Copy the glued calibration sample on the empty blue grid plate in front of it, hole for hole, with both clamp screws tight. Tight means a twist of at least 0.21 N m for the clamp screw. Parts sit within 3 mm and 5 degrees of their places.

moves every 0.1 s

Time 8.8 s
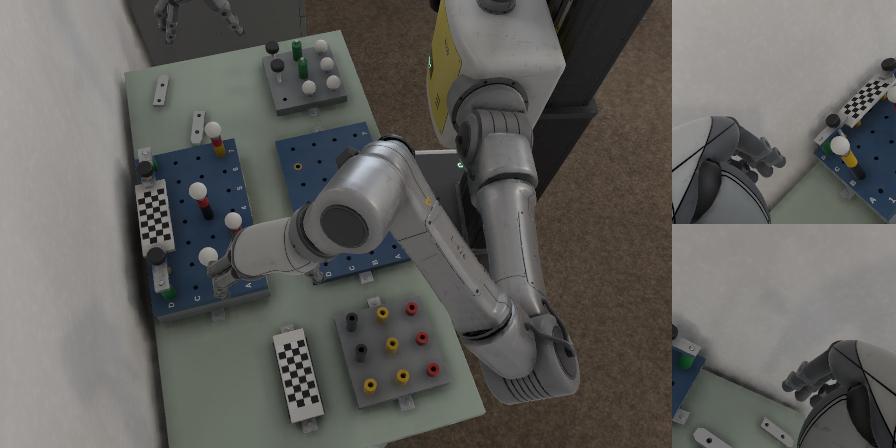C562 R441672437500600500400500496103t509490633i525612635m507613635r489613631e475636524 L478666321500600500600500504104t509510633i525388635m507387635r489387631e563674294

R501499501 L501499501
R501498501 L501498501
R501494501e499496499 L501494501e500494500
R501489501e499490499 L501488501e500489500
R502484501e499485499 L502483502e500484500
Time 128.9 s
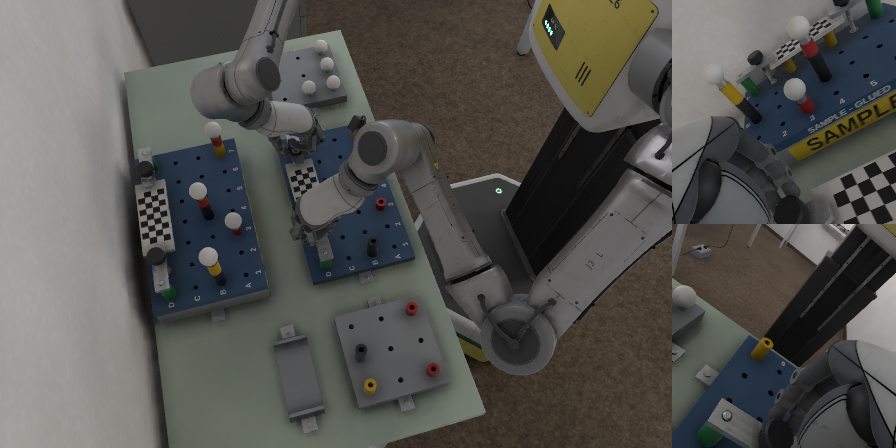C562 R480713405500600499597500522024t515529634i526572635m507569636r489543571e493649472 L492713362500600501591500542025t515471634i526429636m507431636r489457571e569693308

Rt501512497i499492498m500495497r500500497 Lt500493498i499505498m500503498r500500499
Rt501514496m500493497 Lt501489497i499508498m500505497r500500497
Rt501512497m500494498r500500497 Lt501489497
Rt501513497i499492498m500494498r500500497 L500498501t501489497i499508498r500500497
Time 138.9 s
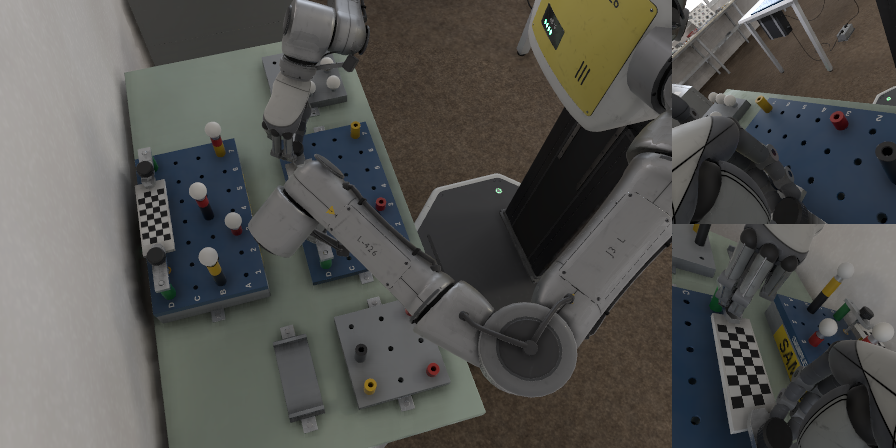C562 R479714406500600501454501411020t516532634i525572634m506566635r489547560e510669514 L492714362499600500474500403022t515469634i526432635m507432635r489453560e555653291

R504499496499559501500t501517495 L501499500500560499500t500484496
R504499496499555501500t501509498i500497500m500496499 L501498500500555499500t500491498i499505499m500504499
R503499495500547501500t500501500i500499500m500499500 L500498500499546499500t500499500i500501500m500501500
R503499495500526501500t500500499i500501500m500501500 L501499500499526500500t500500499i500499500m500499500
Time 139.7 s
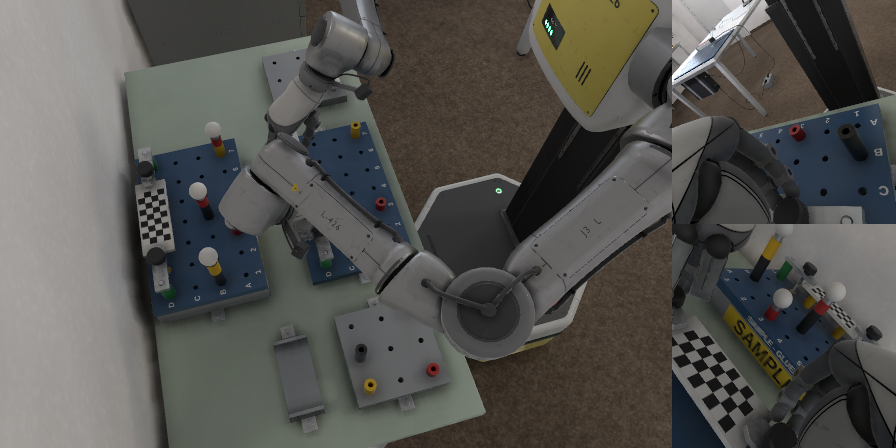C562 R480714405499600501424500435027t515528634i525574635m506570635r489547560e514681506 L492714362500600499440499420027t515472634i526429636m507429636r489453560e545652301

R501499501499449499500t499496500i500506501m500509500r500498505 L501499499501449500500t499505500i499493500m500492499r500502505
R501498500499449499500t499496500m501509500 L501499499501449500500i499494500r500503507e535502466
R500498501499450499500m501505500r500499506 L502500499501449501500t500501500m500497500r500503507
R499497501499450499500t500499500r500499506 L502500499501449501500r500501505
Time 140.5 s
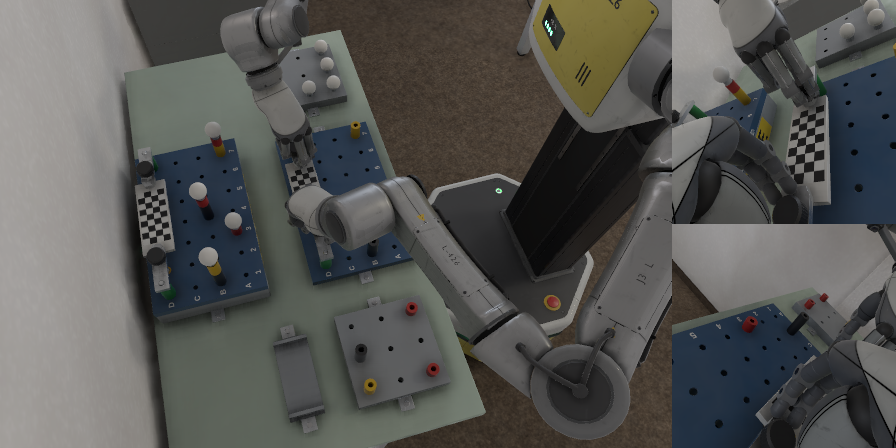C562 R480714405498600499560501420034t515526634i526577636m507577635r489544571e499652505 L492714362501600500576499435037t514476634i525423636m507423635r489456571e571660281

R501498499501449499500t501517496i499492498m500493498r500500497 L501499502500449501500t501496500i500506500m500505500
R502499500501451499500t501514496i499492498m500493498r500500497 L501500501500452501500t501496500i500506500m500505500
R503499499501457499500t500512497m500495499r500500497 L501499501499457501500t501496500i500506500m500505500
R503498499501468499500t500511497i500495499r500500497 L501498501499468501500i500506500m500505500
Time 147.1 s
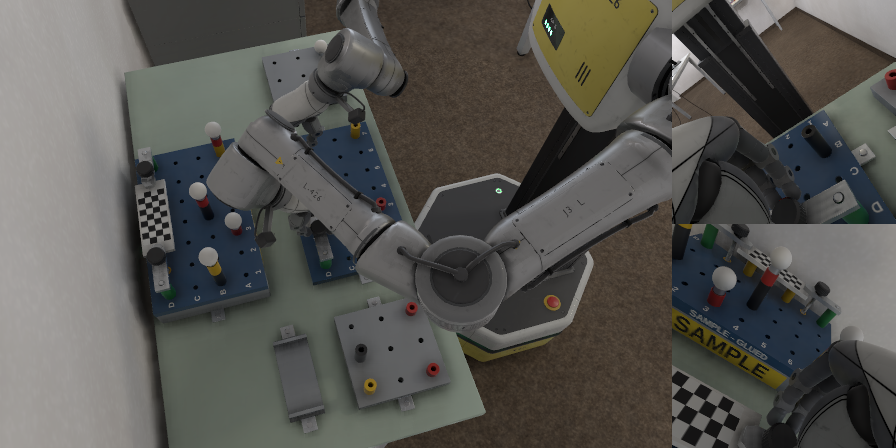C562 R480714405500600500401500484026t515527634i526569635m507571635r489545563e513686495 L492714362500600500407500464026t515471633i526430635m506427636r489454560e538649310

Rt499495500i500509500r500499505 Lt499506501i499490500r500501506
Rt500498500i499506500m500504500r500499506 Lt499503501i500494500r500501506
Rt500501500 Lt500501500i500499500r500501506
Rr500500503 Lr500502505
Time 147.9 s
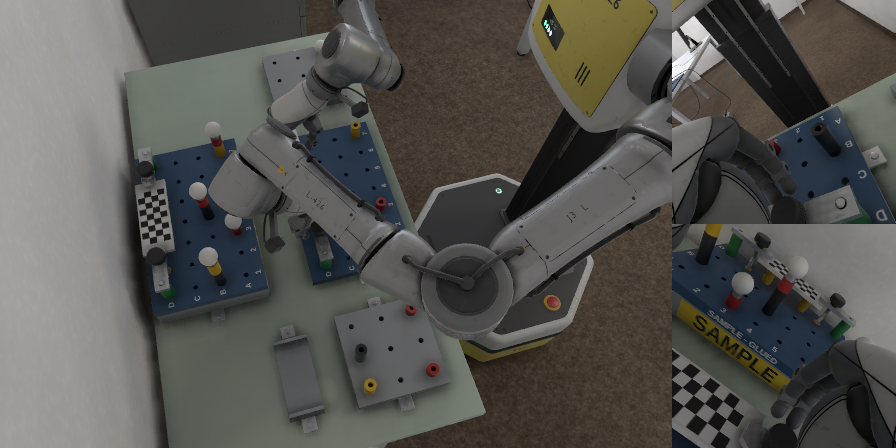C562 R480714405500600500406500466037t514524634i526577635m507577635r489544571e512682500 L492714362500600500415500447037t514476634i526423635m507422636r489457571e540649306

R502499501500464500500t500502500i500499500m500499500 L502498499501464500500t500499500i500501500m500502500
R501499501499471500500t501505500i500495500m500495500 L501499500501471500500t501496500i500505500m500506500e517502480
R501499501499482500500t501505500 L501499500501482500500
R500499501499491500500t501505500i500495500m500495500 L501499500501491501500t501496500i500505500m500506499
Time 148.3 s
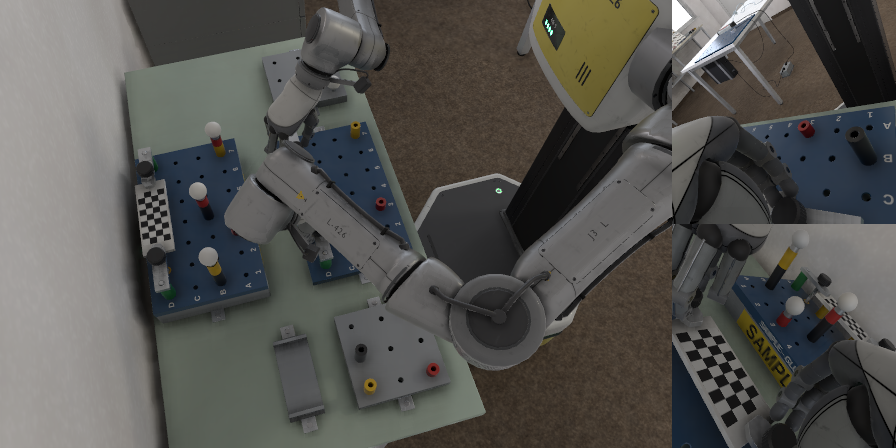C562 R480714405499600501426500433031t515527634i526574635m507574635r489544571e511675510 L492714362500600500442500418031t515474634i526426635m507426636r489457571e547650298

Rt500499500i500495500m500495500 Lt501497500i500505500m500506499
R500499500499504500500i500495500m500495500 L501500500500504500500t500497500i500505500m500501500
R501499500500510500500i500495500m500495500 L501500500500510500500t501497500i500501500
R501499500500517500500i500495500m500499500e500510487 L501499500500518500500t500496499i499503499m499503499
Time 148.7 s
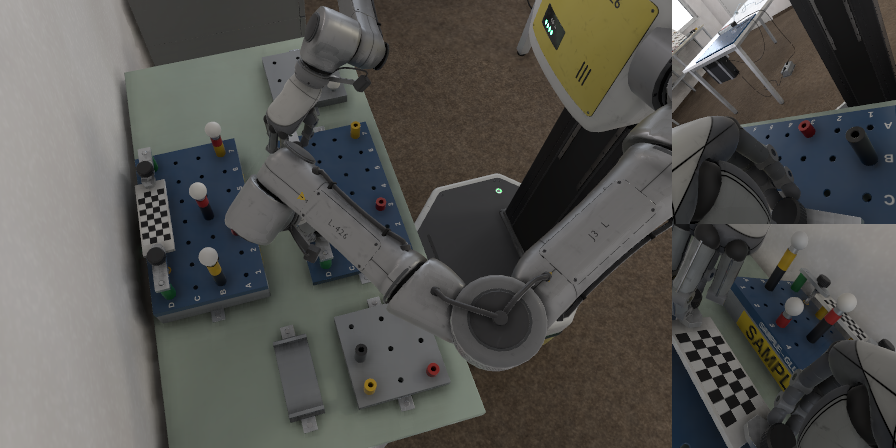C562 R480714405499600500424499434025t515526634i526568636m507568636r489544571e512676509 L492714362500600500441500420025t515470634i526430636m507429636r489457571e546650298

R502500500500524500500t501506499i500498499m500497499 L501499499500524500500t501483495i498509497m499510496r500499498
R502500500500527500500t502520495i498492497m499491496r500500498 L501499500500527500500t503472490i498516495m499517493r500500497
R502499500500528500500t503531490i497486495m499485493r500500497 L501499500499528500500t503468487i498518493m500518492r500500497
R501499501501524500500t504534487i497484494m499481491r500500497 L501499500499524500500t503469487r500500497
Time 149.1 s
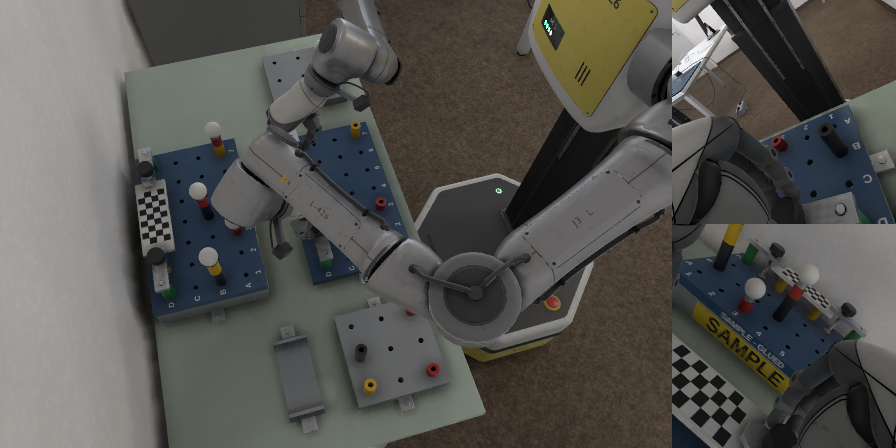C562 R480714405500600499407499462021t515529634i526566635m507569636r489544570e513683501 L492714361500600501418501443021t516468633i526432635m506430635r489456568e540650306

R501499500501518500500t503534487i497483494m499480491r500500497 L501499502499519500500t503469488i497515495m500518492r500500497e489495516
R501499500501511500500t503533487r500500497 L501498503499511500500t502470488i497513496r500500497
Rt503533487r500500497 Lt502469488r500499497
Rt503533487r500500497 L501499502t502469488i498514495r500499497
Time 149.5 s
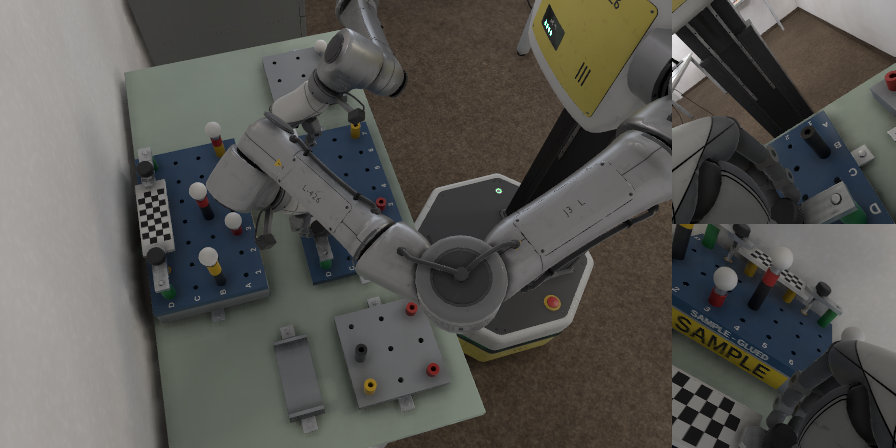C562 R480714405500600500401500484019t515530634i526565635m505567635r489544565e513686495 L492714361500600500407500463020t516468634i525433635m506430635r489456564e538648309

Rt503533487r500501497 Lt502469488r500499497
Rt502527491i498487495m501485493 Lt502475491i498512496m500515494
Rt501511498i499495499m501494498r500500501 Lt500490497i499504499m500506498r500500501
Rt500499500i499500500m499500500r500499502 Lt500501500i499500500m500499500
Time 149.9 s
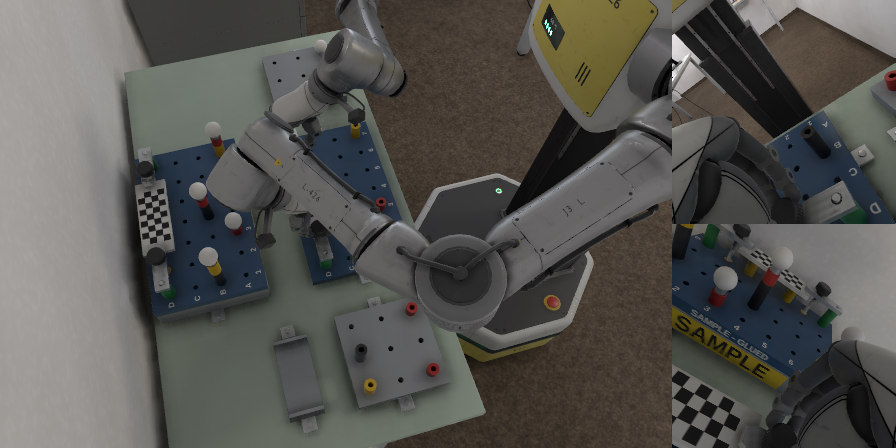C562 R480714405500600500401500484020t515530634i526565635m506568636r489545562e513686495 L492714361500600500407500463021t516468634i526433635m506430635r489455561e538648310

Ri499501500m499500500 Li499499500
Rm499500500 Lm500499500
Rt500500499i500500499m500500499 Lt500500499i500499500m500499500
Rt500498499i500502499m500502499 Lt500502500i500498500m500497500
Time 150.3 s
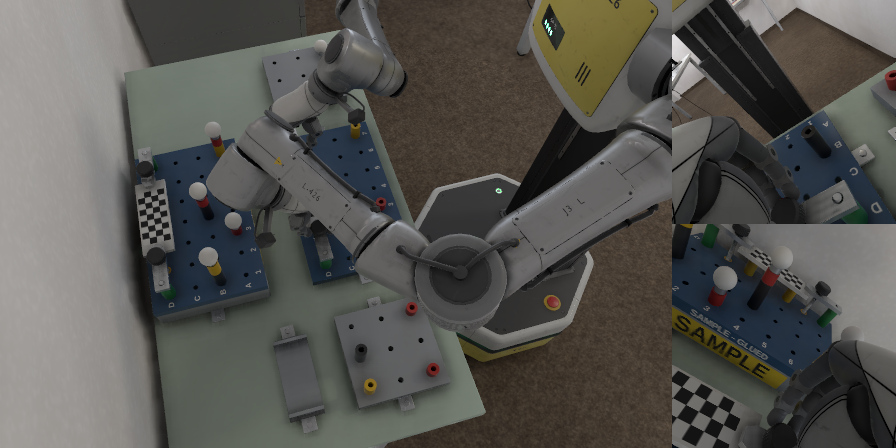C562 R480714405500600500401500484024t515528634i526568635m505570636r489544564e513686495 L492714362500600500407500463026t515471633i526430635m506428636r489455563e537648310

Rt499495500i500508500m501507500r500500502 Lt499506500i500493500m500494500r500501502
Rt499492501i500513500m501510500r500500504 Lt499508501i500490500m500493500r500501505
Rt499495501i500509501m501507500r500500505 Lt499505501i500493500m501496500r500501506
Rt500499500i500504500m501503500r500500504 Lt500502500r500500505
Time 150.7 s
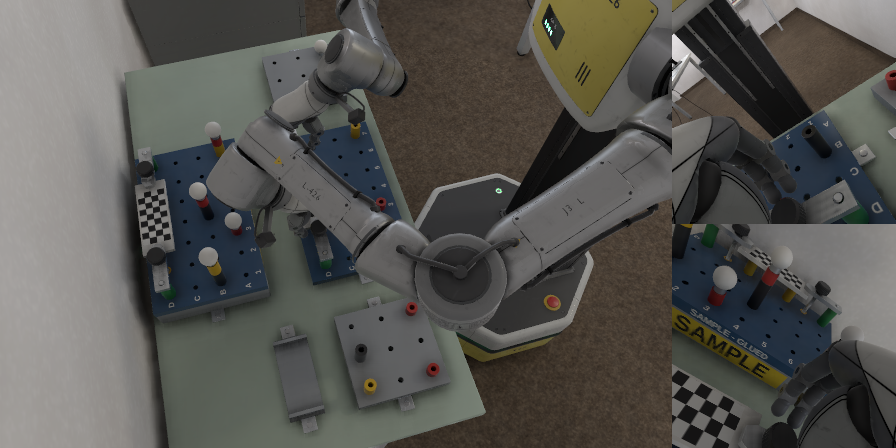C562 R480714405500600500401500484041t514521634i526579635m506579636r489544568e513686495 L492714362500600500407500463041t514478634i526421635m506421636r489457568e537648310

Lr500500503
Ri500499500 Lr500500502
Rr500500501
R501498500 L501498500
R501492500 L501492500
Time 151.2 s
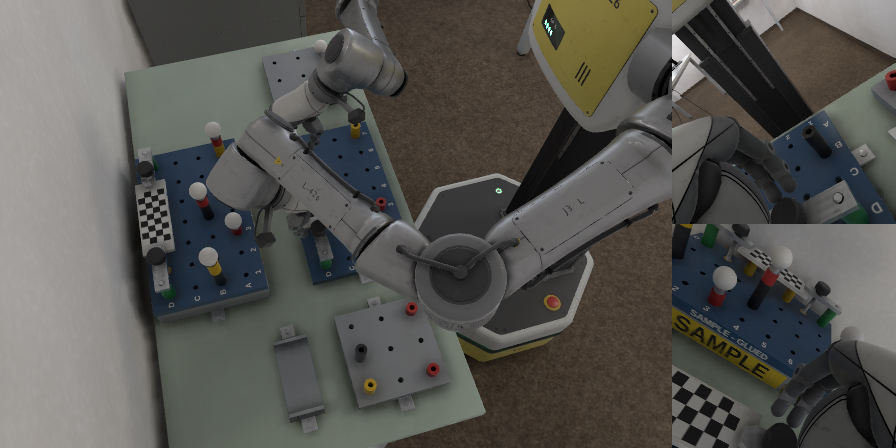C562 R480713405500600500401500484040t514522634i526579636m506579636r489544571e513686495 L492713362500600500407500463041t514478634i526421635m507421636r489457571e537648310

R501485502e494492501 L501485500
R503480511500496501500e495487514 L503483496500493501500
R504479523500491501500 L504484492500484501500t500499500i500502500m500502500
R505484537500487500500 L506487486501478500500t501496500i500505500m500504500
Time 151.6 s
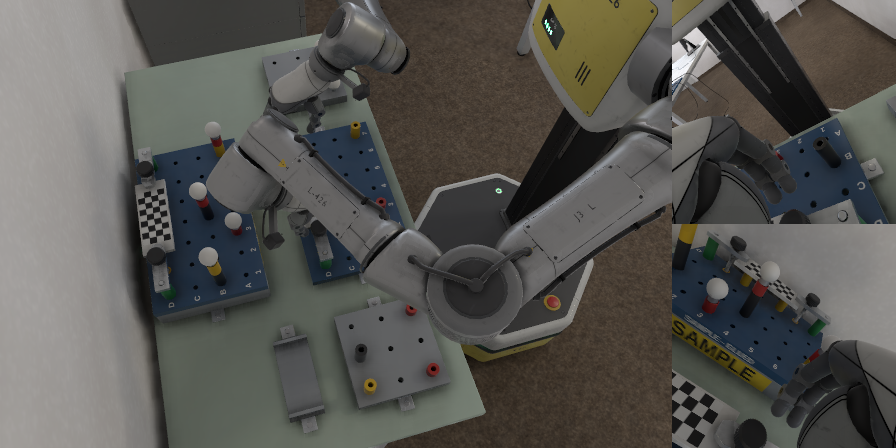C562 R481705412499600500403499475040t514522634i526579636m506579636r489544571e512681501 L493707359499600500414499449039t514477634i526422635m507422636r489457571e540645305

R506491548500485499500 L508491481501474499500t500493499i500503499m500504499
R506497554500484499500 L509494478501472500500t500501500i500501500m500501500
R507500554500484500500e531472569 L509495477500472500500t500499500i500501500m500501500
R507504553500485500500e535467565 L509496476500472500500t500493499i499504500m500505499r500500499e528495470
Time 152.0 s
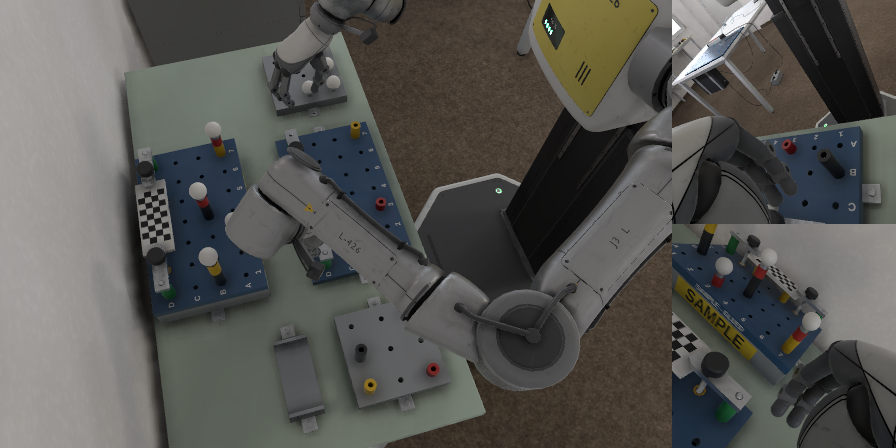C562 R483705434499600500412499453040t514522634i526579636m506579636r489544571e522672529 L496704350500600500442499419033t515474634i526425635m507425635r489457571e551644291

R506508551500485500500 L508497477501472500500t500501500i500501500m500501500r500500501e531496472
R505514543500486499500 L508498476501472500500t499500500i500501500m500501500r500500501e532497474
R504518532500489499500 L509499476501472500500t499503501i501498500m500498500e534496475
R502519519500493500500 L509500476501473500500i500499500e534494477
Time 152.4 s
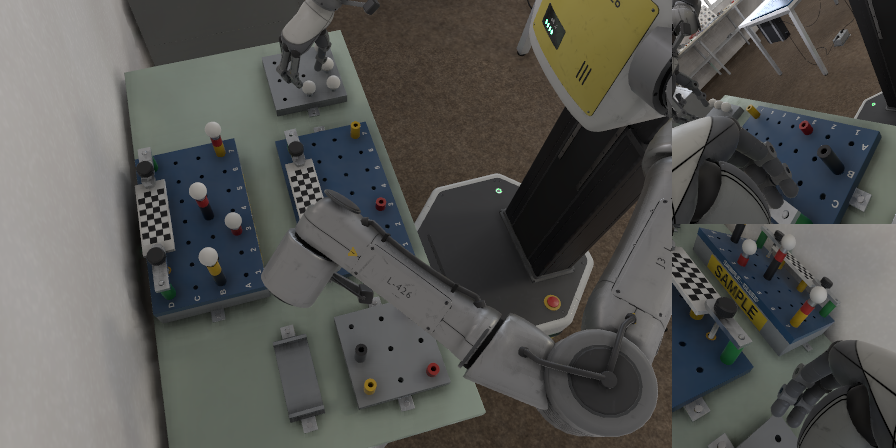C562 R485710450500600500421500438040t514522634i526579636m506579636r489544571e536659549 L499704341500600500475500403030t515473634i526426635m507427635r489457572e566641279

R501517507500496500500 L509500476501473500500m500499500
R501510502 L509500476500472500500r500500499
R501504500 L509500476500472500500
R501500500 L509500477500472501500
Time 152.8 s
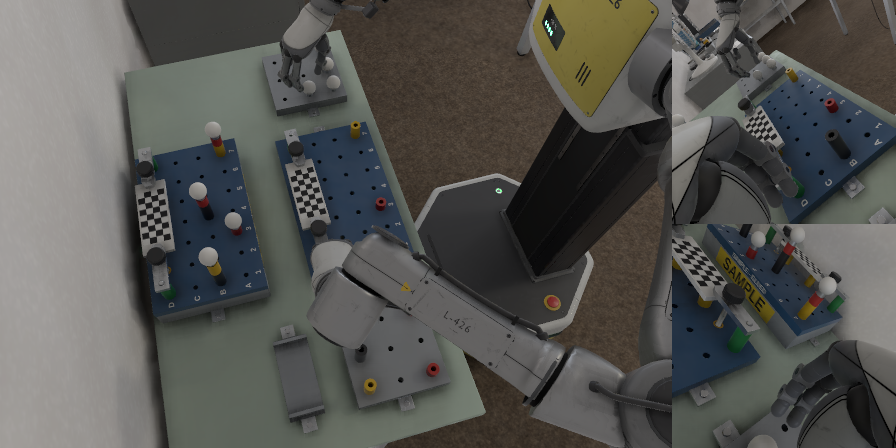C562 R485715452500600500423500436040t514522634i526579636m506579636r489544571e539660550 L502704329500600500522500403032t515474634i525426635m507426635r489457571e581638270

L509500477500473501500
L509500477500473500500
L509501477500472500500
L509502478500472501500e528489493
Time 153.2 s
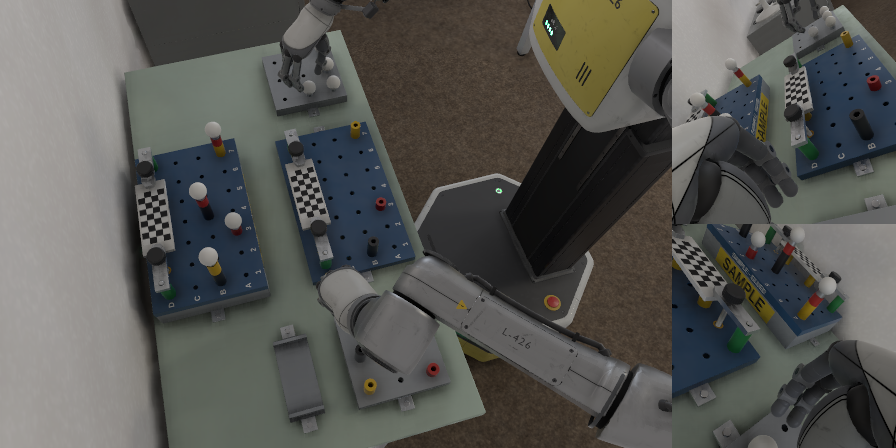C562 R485715452500600500423500436040t514522634i526579636m506579636r489544571e539660550 L505705320501600500556500417032t515474634i525426635m507426635r489457571e596633266

L509502478500473501500e527489494
Re499502499 L509504478500473500500e524496496
L508506479500473500500
L507507483500476501500
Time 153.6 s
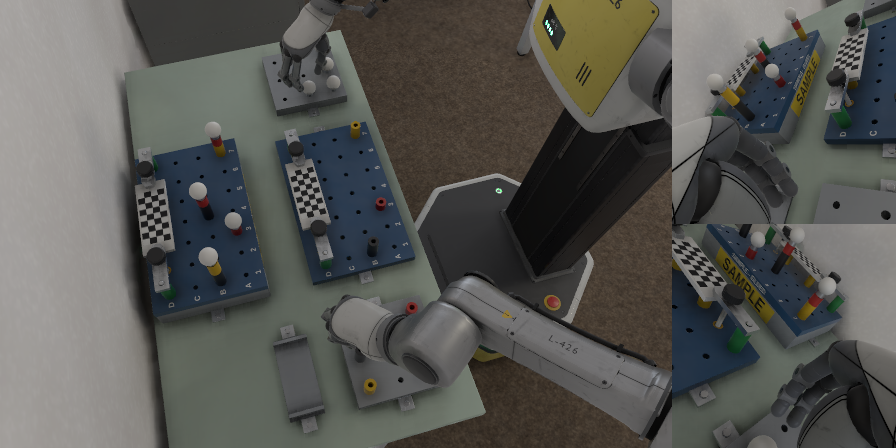C562 R485715452500600500423500436040t514522634i526579636m506579636r489544571e539660550 L509707310500600500587500450032t515474634i525426635m507426635r489457571e607631263

L506509487500480501500
L503511492500486500500
L501511497500493500500
L501508500499497501500
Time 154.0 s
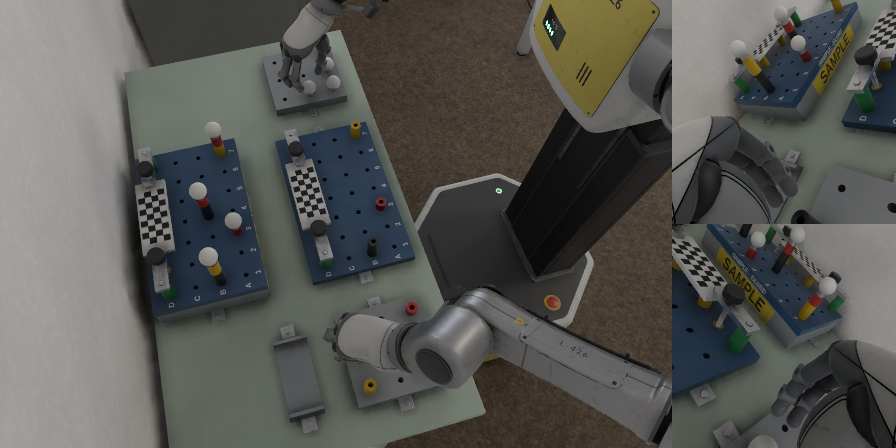C562 R485715452500600500423500436040t514522634i526579636m506579636r489544571e539660550 L510711307500600501594500466032t515474634i525426635m507426635r489457571e611635263

hold
L501500501500500500500
L501499501
hold
hold
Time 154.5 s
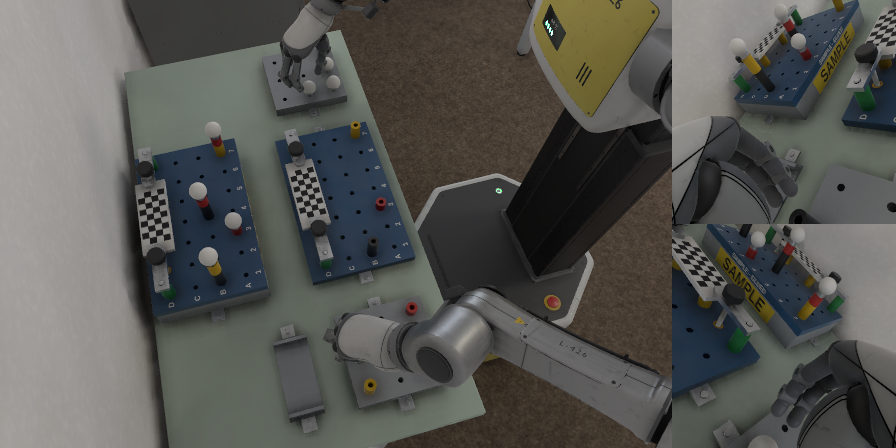C562 R485715452500600500423500436040t514522634i526579636m506579636r489544571e539660550 L510712307500600501594500466032t515474634i525426635m507426635r489457571e611636263

R501503501 L500502501
R501507501t500501500i500498500m500498500 L500507501499501500500t500498500m500501500
R501511501t501504501i500494500m500494500 L500512501t501495500i500504500m500504500
R501514501i500494500 L500515500t501495500m500504500
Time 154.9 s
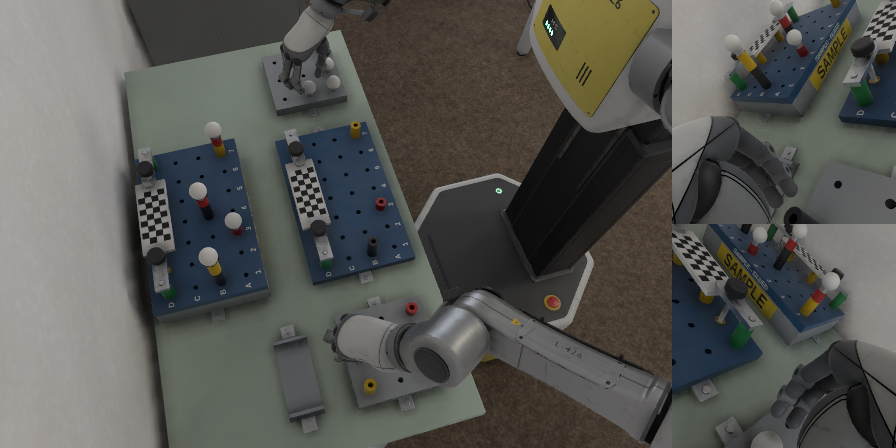C562 R485718452500600500423500436036t514523634i526576636m506577636r489544571e539662550 L510715307500600500594500466029t515472634i525427635m507427635r489457571e610638264

R501513500t501505500i500494500m500494500 L501513500t501495500i500504500m500504500
R501509500t501506500i500494500m500494500 L501509501t501496500i500504500m500504500
R501504501t501506500i500494500m500494500 L501504500t501496500i500504500m500504500
R501501501t500501500i500494500m500497500 Lt501496500i500504500m500505500
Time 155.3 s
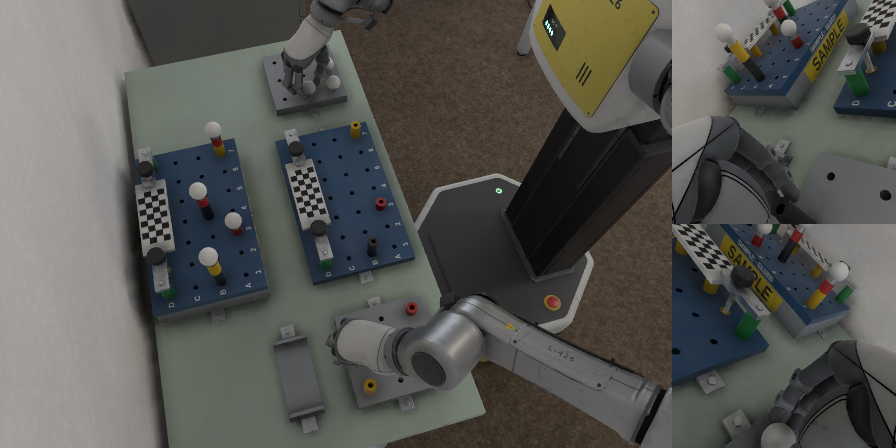C562 R485722452500600500423500436025t515529635i526570636m506570636r489544571e540665549 L510719307500600500594500466019t516467634i525432635m507432635r489457571e610641264

Rt500504499i499497499m500498499 Lt501496500i500504500m500505500
Rt501507498m500497498r500500497 Lt500501500i500505500m500505500
Rt501508498 Lt500496498i500501499m500501499
Rt501507498r500500497 Lt501492498r500500497
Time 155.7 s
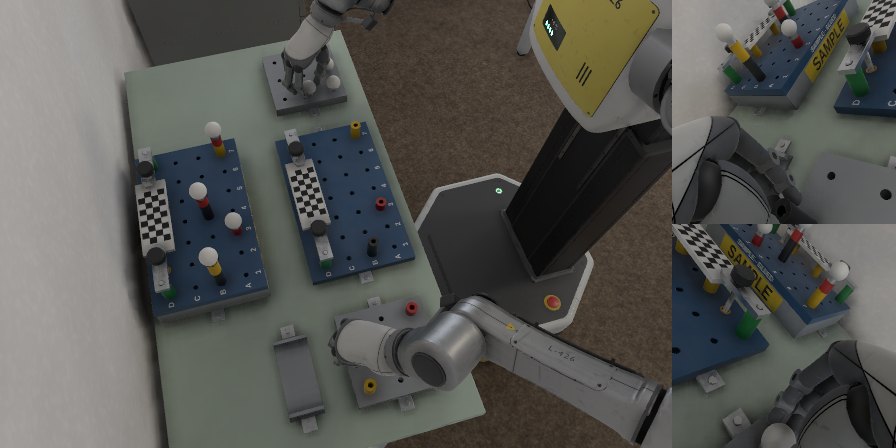C562 R485722452500600500423500436024t515529634i526569636m506569635r489544569e541665549 L510719307500600500594500466015t516467635i526436636m507436636r489457571e610641264

Rt500506499r500500497 Lt501492498
Li499503500m499503499r500500497
Rt500506499r500501497 L501498501t500495499r500500497
L501493501i499504499r500500497
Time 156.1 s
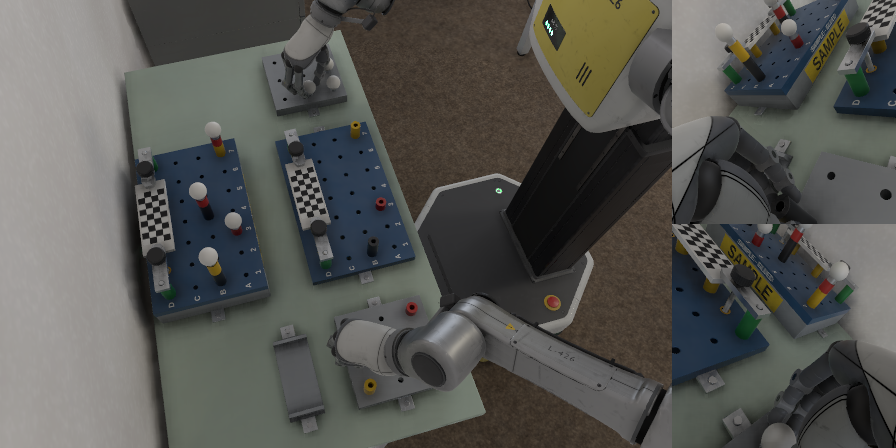C562 R485722452500600500423500436024t515529634i526569636m506569635r489544566e541665549 L510719307500600500594500466013t516463634i526433636m507435635r489456567e610641264

L501487501
L501481505500501500500t500495499r500499498
L501478512
L500481527500502500500
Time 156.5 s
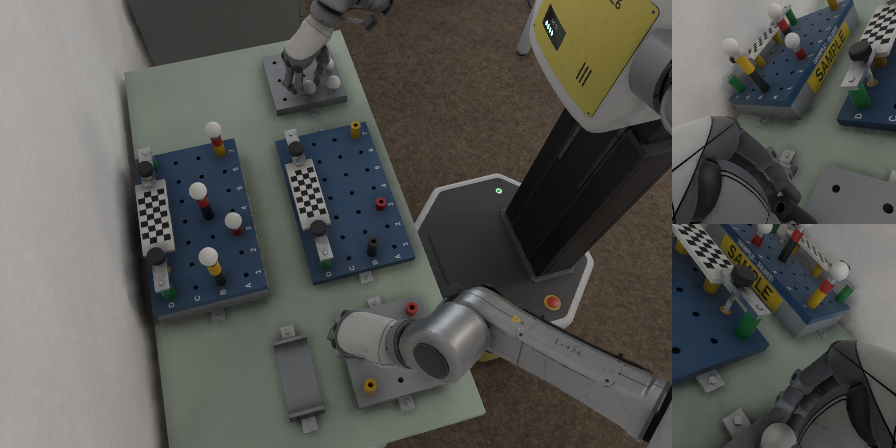C562 R485722452500600500423500436024t515529634i526569636m506569635r489545564e541665549 L510712309500600500594500465013t516464634i525434635m506436635r489456564e610638264

L500486542500504500500
L499492552500505500500
L499495555500505500500t500494498r500499500
L500498556500505500500e467523511
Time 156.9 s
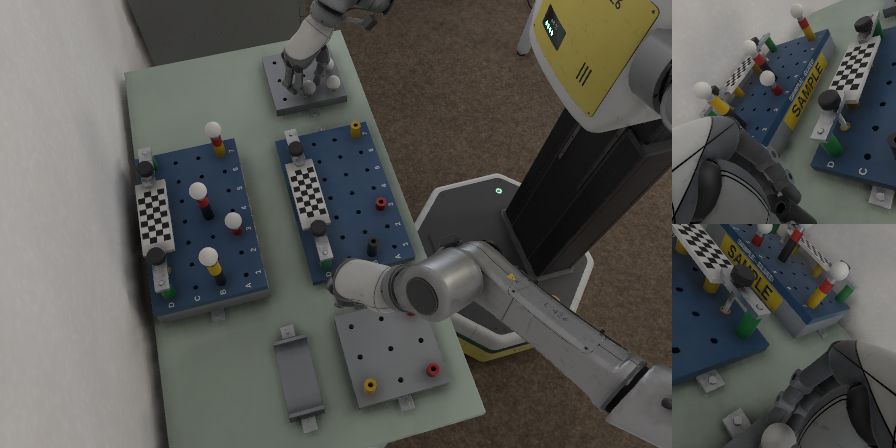C562 R485722452500600500423500436024t515529634i526569636m506569635r489545564e540665549 L509708330500600500591500459013t516464634i525434635m506436635r489455564e601645266

L500499557500505500500t500494498
L500499557500505500500t500495498
L500499556501505500500t500495499
L500499556501505500500t499495499
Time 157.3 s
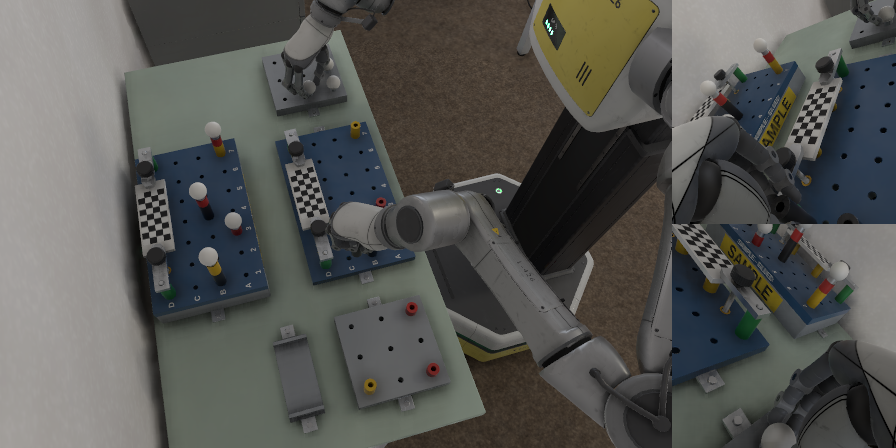C562 R485722452500600500423500436024t515529634i526569636m506569635r489545564e541665549 L509708354500600500588500453013t516464634i525434635m506436635r489455564e586656273

Rt500506498i500497499m500498499r500501499 L500500556500506500500t499495499
Rt500506498 L500501555500505500500t499494498
Rt500506498 L500503554500505500500t499494498e462521533
Rt500506499 L500506547500505501500t499495498e468518531
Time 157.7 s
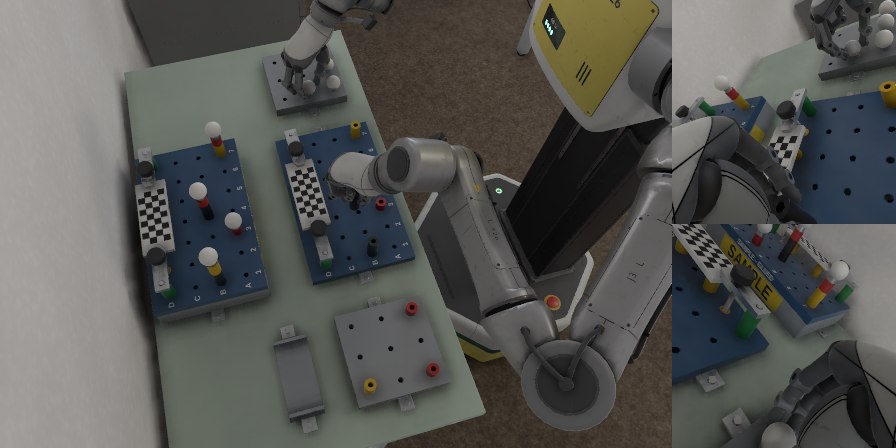C562 R485723452500600500423500436024t515529634i526569635m506570635r489546563e541665549 L508709378500600499584499446013t516464634i525434635m506436635r489455564e569666285

Rt500506499 L501510538500504501500t499495499m501502499e477517527
Rt500506499 L501514523t499495499
Rt500506499 L501515510501501500500t499495499
Rt500506499 L501510502t499494498
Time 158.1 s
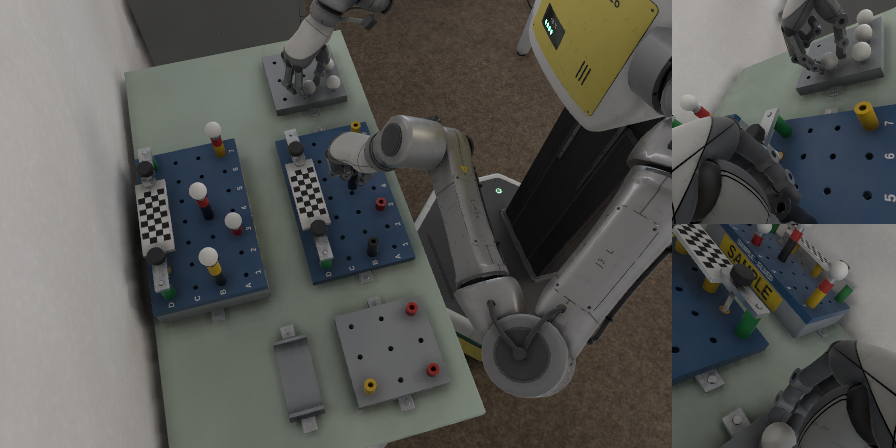C562 R485723452500600500423500436024t515529634i526569635m506570635r489546563e541665549 L508715390500600499582499443013t516464634i525434635m507436635r489455564e563673294

Rt500506499 Lt499494498
Rt500506499 Lt499495498
Rt500506499 Lt499495499
Rt500506499 Lt499495499
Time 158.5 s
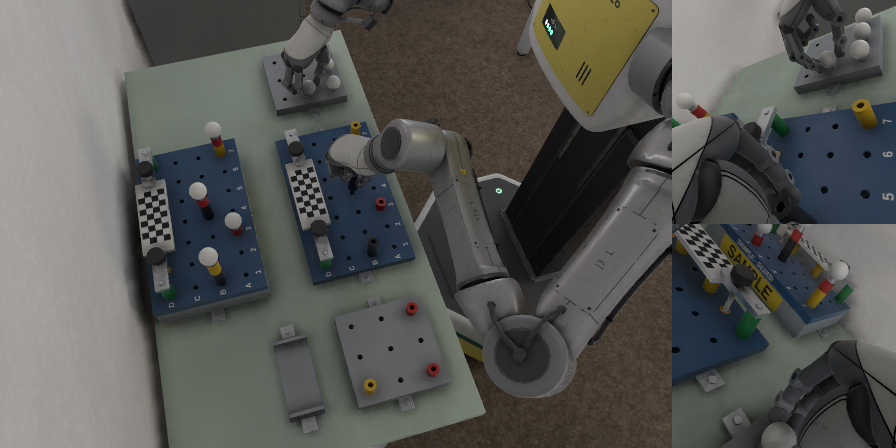C562 R485723452500600500423500436024t515529634i526569635m506570635r489546563e541665549 L508716390500600500582500443013t516464634i525434635m507436635r489455564e564674294

Rt500506499 L501500499t499495499
Rt500506499 L501502499t499494499
Rt500506499 L501503499t499494499
Rt500506499 L501503500t499494498
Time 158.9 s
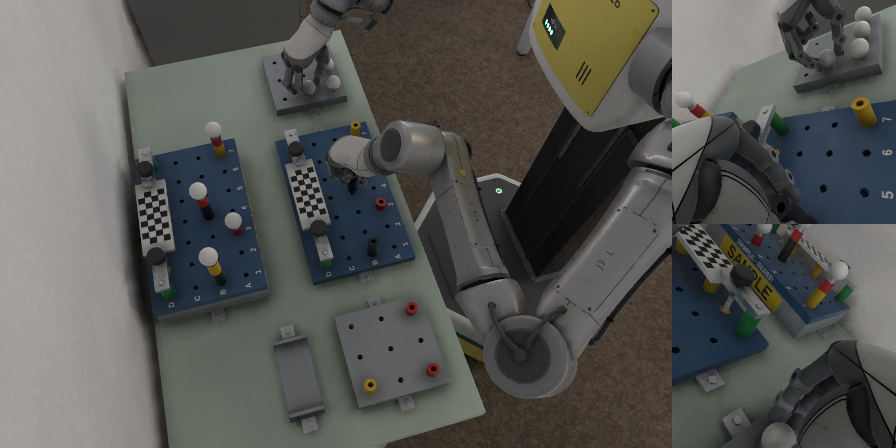C562 R485723452500600500423500436024t515529634i526569635m506570635r489546563e541665549 L508717390500600500582500443013t516464634i525434635m507436635r489455564e564674294

Rt500506499 L501504500t499495498
Rt500506499 L501505499t499495498
Rt500506499 L501506499t499495499
Rt500506499 L502507499t499495499
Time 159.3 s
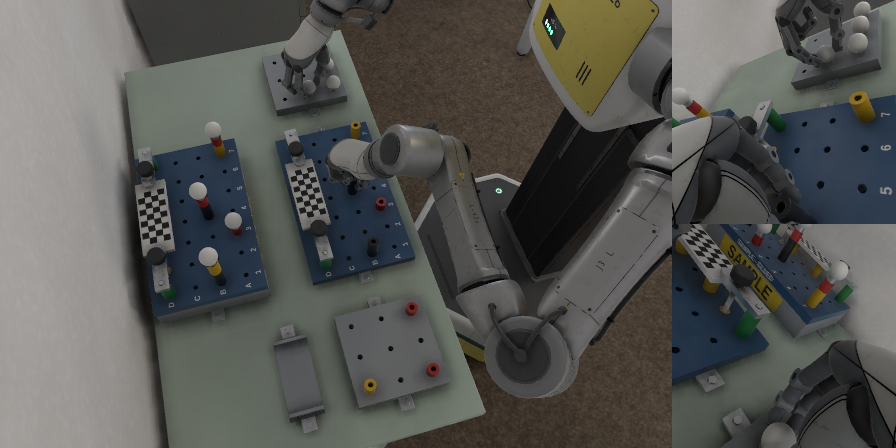C562 R485722452500600500423500436024t515529634i526569635m506570635r489546563e541665549 L508719390500600500582500443013t516464634i525434635m507436635r489455564e565676294

Rt500506498 L502505499t499494499m500501500
Rt500506498 Lt499494498
Rt500506499 Lt499494498
Rt500506499 Lt499495498m500502499
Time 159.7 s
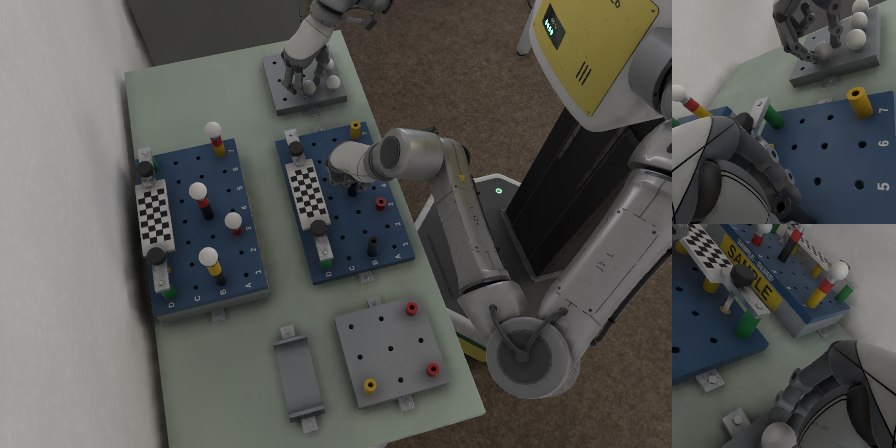C562 R485723452500600500423500436024t515529634i526569635m506570635r489546563e541665549 L508721389500600500582500443013t516464634i525434635m507435635r489455564e566676294

Rt500506499 Lt499496499
R501494499t500506499 L501500499500502500500t500498500i500501500m500501500
R501487499500499500500t500506499 L501499499500503500500t500500501i500499500m500499500
R501480498t500506499 Lt500501500
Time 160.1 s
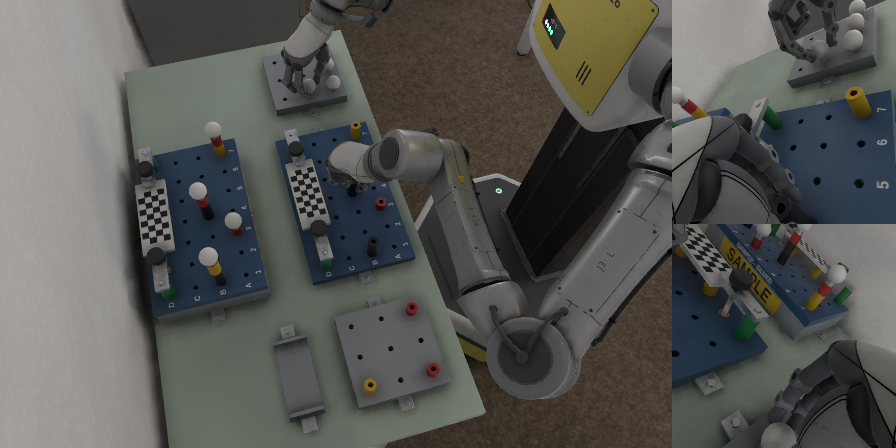C562 R485720452500600500424500435024t515529634i526569635m506570635r489546563e540663550 L508721389500600500580500441014t516465635i526434635m507435635r489455564e565676294

R501475496500499500500t500506499 L501499500500499500500i500499500m500498500
R502473484500498500500t500506499i499496499 L501493500t500501499i500499500
R502473470500497500500t500506499 L502485499500498500500t500502499i500497500m500497500
R504478458500496500500t500506499 L504478493500501500500t499506500i500494500m500493500r500501502
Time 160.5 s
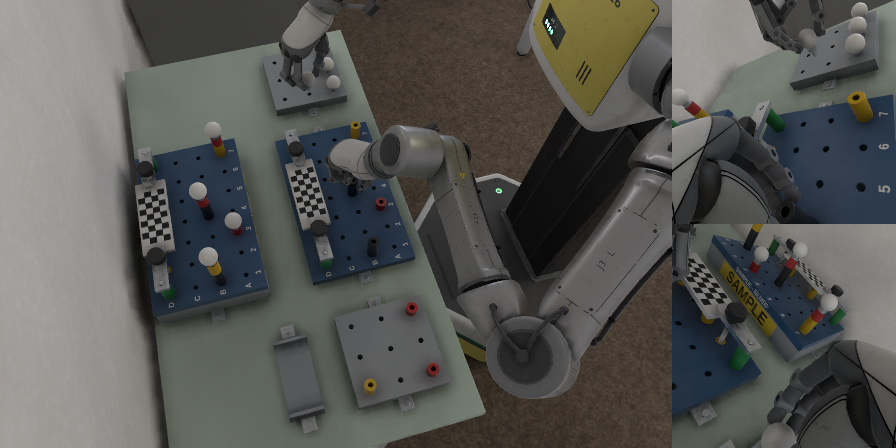C562 R485710445500600500426500433024t515529634i526569635m506570635r489546563e534661546 L508718389500600500582500442018t516466634i526432635m507433635r489455564e565675294

R506483452500495500500t500506498 L506475486500504500500t499507500i500494500m500493500r500501504
R509488449500495500500t500506498 L512479472500508500500m500495500r500501505
R513492448500496500500t500506499e469517455 L518487459500511500500r500501504e529463462
R518494449500496500500t499506499m500498500 L520492452500513500500r500501503
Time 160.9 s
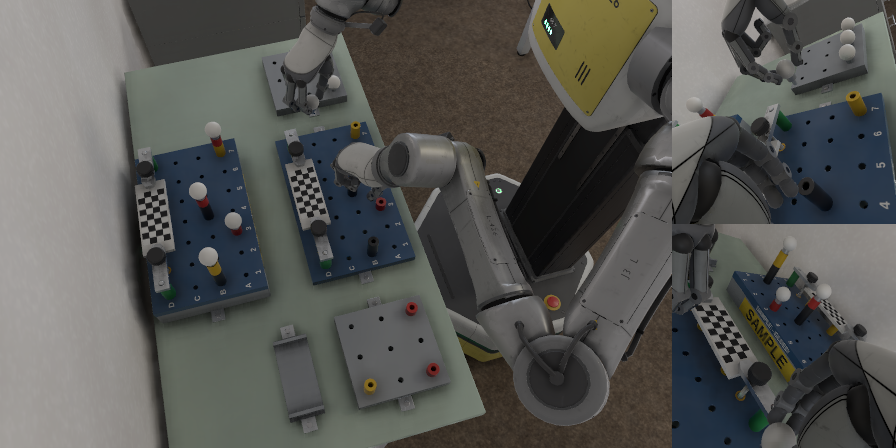C562 R488705427500600500430500429024t515529634i526569635m506570635r489546563e520668529 L511710381500600499576500435031t515473634i526426635m507426635r489456569e571663282

R522495451500495501500t499506499 L521496450500513500500
R526497454500495501500t499506499 L521498451500513500500r500500501
R530498457499496500500t499506498 L521499451500513499500
R534500459499496500500t499506498 L520501451500513499500
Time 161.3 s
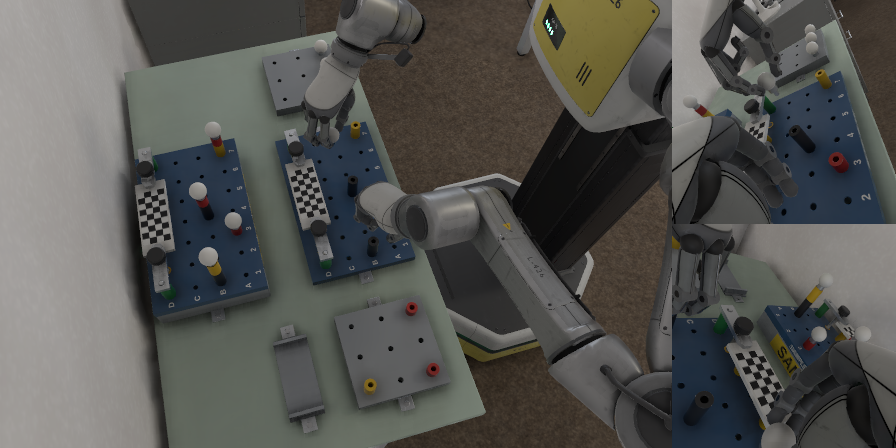C562 R498704406499600500435500424024t515529634i526569635m506570636r489546563e512676509 L520709360499600499562500422032t515473634i526426635m507426635r489457571e590645269

R536502462500496500500t499506499 L520502451501513499500
R537505464500495500500t499506499 L520504452500513499500
R537508467500495500500t499506499e498514459 L519506454500512499500
R532512473500496500500t499506499 L516511461500511499500
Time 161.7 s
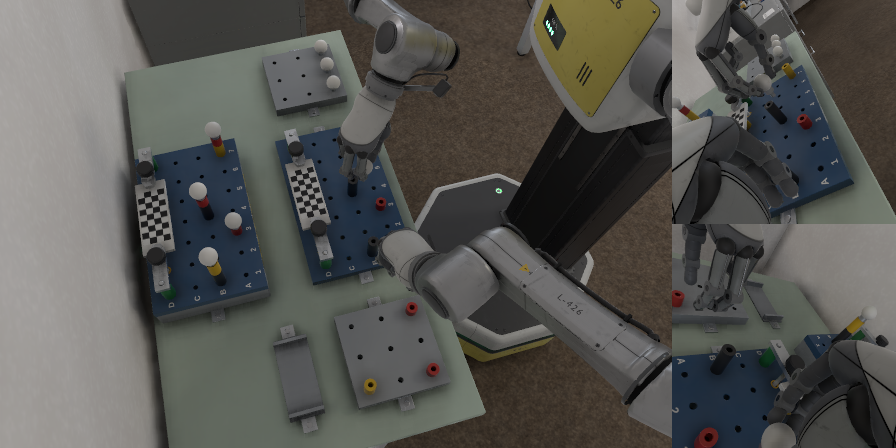C562 R515706388499600500440500420024t515529634i526569635m506570636r489546563e510683490 L530711336499600500544500410032t515473634i526426635m507426635r489457571e604628264

R524515480499497500500t499506499 L513514469500509499500
R514517490499498499500t499506499 L508515482499506499500
R506516497t499506499 L503515493499504499500
R502510501t499506498 L501510499
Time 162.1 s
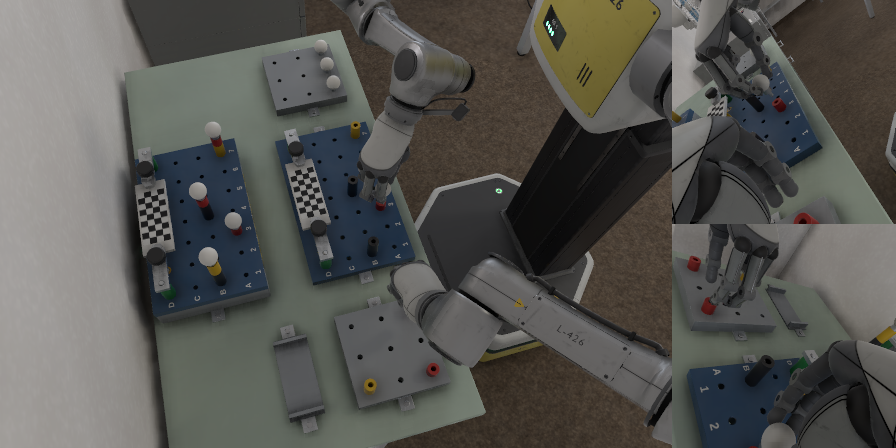C562 R522713382500600500443500418024t515529634i526569635m506570636r489546563e513689485 L533718327500600500534500406032t515473634i526426635m507426635r489457571e606627264

Rt499506498i499497499
Rt499506499 L501499501
Rt499506499
Rt499506499
